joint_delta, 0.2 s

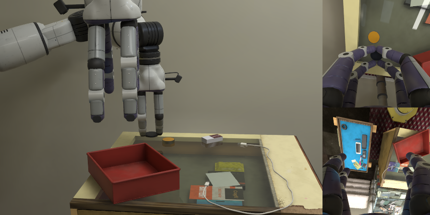R joints 0 120 23 103 -55 102 126, 486 -639 316, 0 0 -100, 22 97 0, 202, tips 30 -117 235, 29 116 235, -29 116 235, -29 -116 235. L joints 107 6 -98 81 -73 86 -30, 686 -65 55, 1 -1 -100, -22 -97 1, 0, tips 30 11 232, 29 -14 233, -29 -11 232, -29 16 234. Torso joints 529. Camera 359 -1483 505, 24 94 -25, 97 -26 -2

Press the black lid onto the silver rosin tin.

R499501500500500500500500t500500500i500500500m500500500r500500500 L499505499499501506494500t499497499i500509496m500507497r500488495
